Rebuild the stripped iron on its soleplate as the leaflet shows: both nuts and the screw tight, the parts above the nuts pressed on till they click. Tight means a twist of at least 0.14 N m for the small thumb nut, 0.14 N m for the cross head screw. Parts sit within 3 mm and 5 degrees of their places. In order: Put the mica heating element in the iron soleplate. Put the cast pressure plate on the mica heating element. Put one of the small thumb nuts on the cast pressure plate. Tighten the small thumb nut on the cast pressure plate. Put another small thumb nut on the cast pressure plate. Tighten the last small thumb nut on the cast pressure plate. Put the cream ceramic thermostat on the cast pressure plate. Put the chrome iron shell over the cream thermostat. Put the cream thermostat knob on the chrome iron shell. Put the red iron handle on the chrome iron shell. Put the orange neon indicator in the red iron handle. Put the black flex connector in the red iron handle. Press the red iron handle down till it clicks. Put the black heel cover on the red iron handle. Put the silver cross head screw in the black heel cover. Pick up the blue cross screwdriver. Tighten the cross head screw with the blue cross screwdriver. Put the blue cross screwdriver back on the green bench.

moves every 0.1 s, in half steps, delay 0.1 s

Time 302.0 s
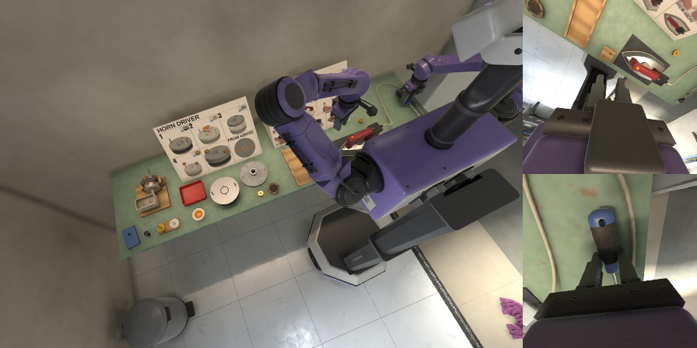C565 R662774478502600500592498539030e698667422 L552704393500600500572500569023e497612343

R500466500
R500478500
R500490500
hold
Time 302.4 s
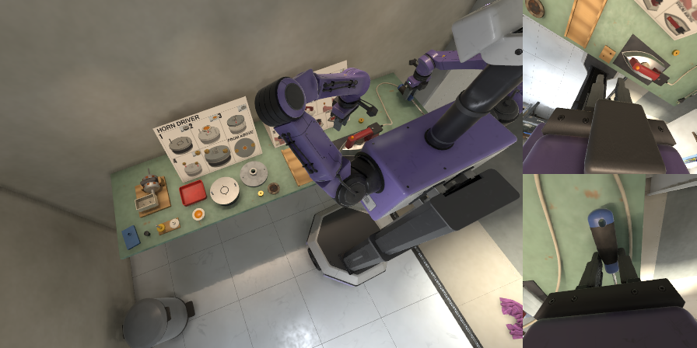C565 R662768478502600500592498539030e700666420 L552704393500600500572500569023e497612343

R500498500
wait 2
R498478500502488502500 L500500500500500500528
R498456500504476503500
R492434497507460507500
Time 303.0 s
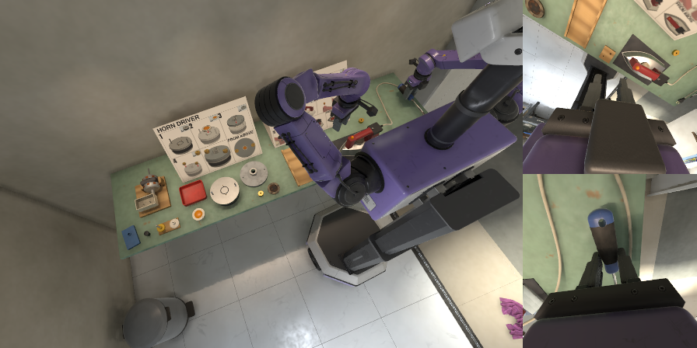C565 R661766478501600500590499543030e700665419 L552704393500600500572500569047e497612343

R485430494511450510500
R476434488512446514500
R468440485512444516500
R464446482512444516500
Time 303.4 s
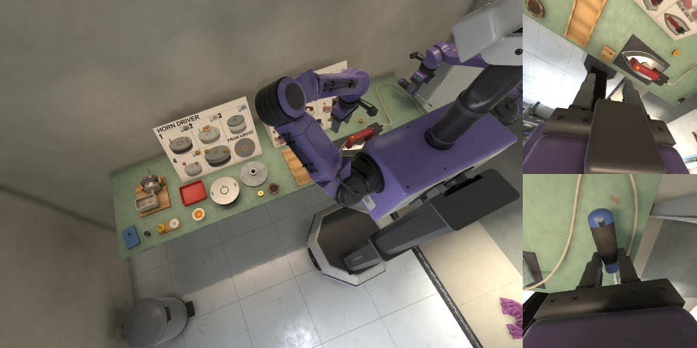C565 R658754477494600506574500567030e707665412 L552704393500600500572500569051e497612343

R460448482512444516500
R461450480511444518500
R461450478511444518500
R461450476511444520500
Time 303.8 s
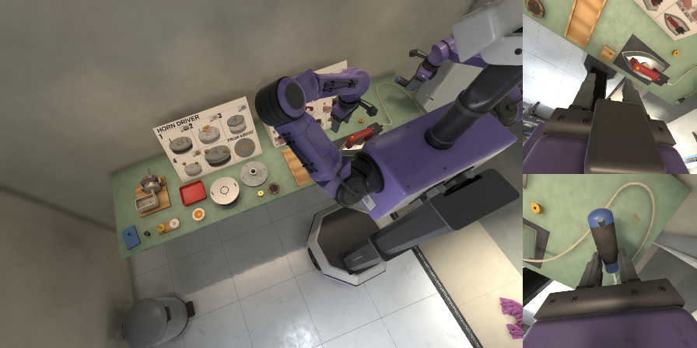C565 R651744474481598509546501589030e711666406 L552704393500600500572500569051e497612343

R460450472509444522500
R458450469504446525500
R455450467500448528500
R455452465497448530500
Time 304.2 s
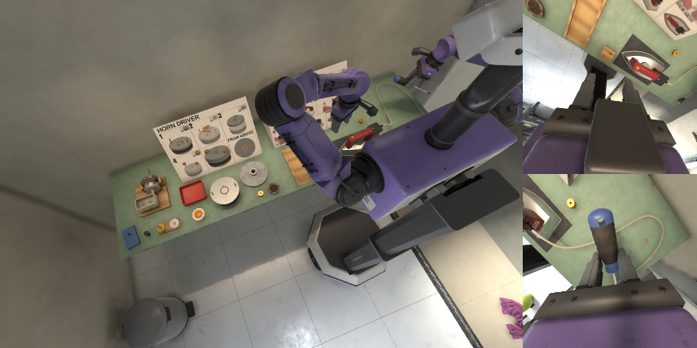C565 R643736469465594505514500599030e714668401 L552704393500600500572500569051e497612343

R453454462497448532500
R456454459495448532500
R454456457495448532500
R452456456495450532500
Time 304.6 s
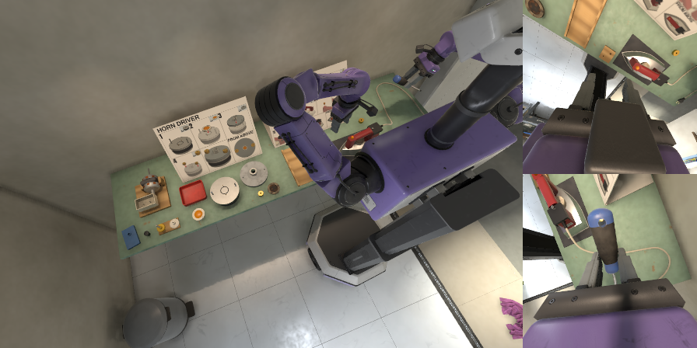C565 R634727462449585489481501598030e714668401 L552704393500600500572500569051e497612343

R449458452493452533500 L502498500
R442460443486456536500 L519486511
R434460431480460539500 L539472522500498500500
R427460422476462541500 L563454538500496500500e550484532
